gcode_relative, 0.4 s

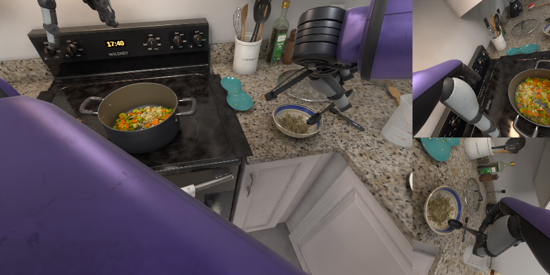R 783 11 158, 33 -61 -72, 88 47 1, 0, tips 30 63 196, 31 99 198, 11 79 110, -17 75 99, -39 73 89. L 462 750 312, 0 1 -100, -100 0 0, 168, tips 26 19 216, 37 -182 218, 7 -183 219, -22 -184 213, -49 -181 180. Camera 119 46 548, 56 40 -73, 57 -82 -1

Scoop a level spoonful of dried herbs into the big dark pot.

T1 G91 G1 X-1.9 Y5.2 Z-7.5 A-2.7 B-1.4 C1.9 S0.0
